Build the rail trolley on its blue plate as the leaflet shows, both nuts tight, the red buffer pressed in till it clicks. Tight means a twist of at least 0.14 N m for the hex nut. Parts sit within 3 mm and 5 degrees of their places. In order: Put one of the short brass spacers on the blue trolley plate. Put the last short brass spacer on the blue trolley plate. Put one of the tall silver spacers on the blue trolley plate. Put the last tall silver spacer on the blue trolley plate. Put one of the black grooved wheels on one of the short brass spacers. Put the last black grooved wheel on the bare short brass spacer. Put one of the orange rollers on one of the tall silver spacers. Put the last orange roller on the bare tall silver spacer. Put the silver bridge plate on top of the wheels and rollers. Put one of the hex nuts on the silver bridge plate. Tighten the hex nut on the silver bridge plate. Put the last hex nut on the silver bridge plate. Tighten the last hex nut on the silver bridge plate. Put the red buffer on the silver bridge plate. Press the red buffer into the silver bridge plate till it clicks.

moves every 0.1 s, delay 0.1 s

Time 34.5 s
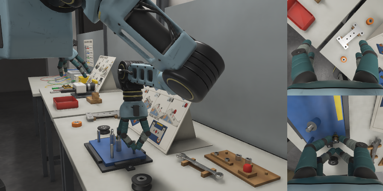C511 R493574435503599486598500522013t518486631i519515631m481508631r481495630e522513373 L421531552518588543592500460112t519566631i519434631m481434631r481566631e346508496

R499507499
R499507499
R499507499
R499506499
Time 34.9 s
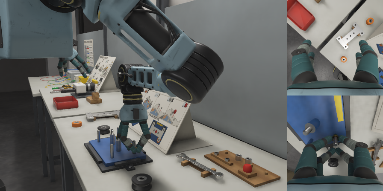C511 R493577435503599486598500522013t518486631i519516631m481508631r481495630e522514373 L421531552518589543592500460112t519566631i519434631m481434631r481566631e346508496

R499506499
R499505499
hold
hold
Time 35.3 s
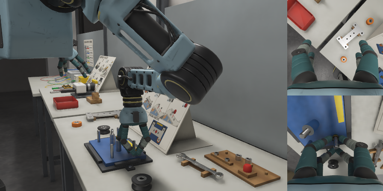C511 R493579435503599486598500522013t518487631i519516631m481508631r481495630e521514373 L421531552518589543592500460112t519566631i519434631m481434631r481566631e346508496

R500500499i500493497m500495498r500505498
hold
hold
hold
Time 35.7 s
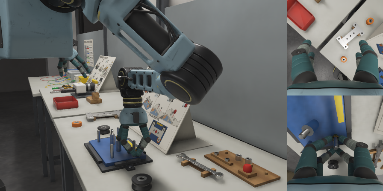C511 R493579435503599486598500522013t518486631i519515631m481507631r481495630e522514373 L421531552518589543592500460112t519566631i519434631m481434631r481566631e346508496

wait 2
Rt500502500i500496499m500497499r500503499
Rt500501500i500499500m500499500r500501500
Rt500498500i500502500m500502500r500498500
Rt500496500i500504500m500504500r500496500
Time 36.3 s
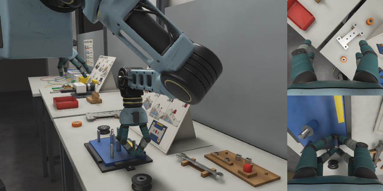C511 R493579435503599486598500522014t518486631i519516631m481508631r481494631e522514373 L421531552518589543592500460112t519566631i519434631m481434631r481566631e346508496

Rt500493500i500506500m500509500r500491500
Rt500492500i500506500m500510500r500488500
Rt500493500m500508500r500490500
Rt500495500m500505500
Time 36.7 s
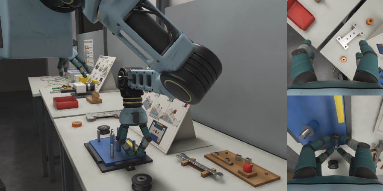C511 R493579435503599486598500522025t518480631i519521631m481515631r481487631e521514373 L421531552518589543592500460112t519566631i519434631m481434631r481566631e346508496

R500498499t500499500r500497500
R500493499i500499500r500499500
R500484499t500504499i500494498m500495498r500505498
R500471499t500507498i500489497m500490497r500510497
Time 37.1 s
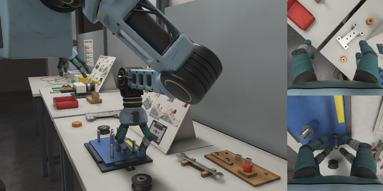C511 R493578435503599486598500522031t518476631i519523631m481520631r481481631e522514373 L421531552518589543592500460112t519566631i519434631m481434631r481566631e346508496

R502463499t501500500i500500501m500501500r500499500
R509464499503500501500t500502500i500497500m500498500r500501500
R521471498506501501500t500499502i500504502m500506502r500493502
R539480497511503502500t500500501i500502501
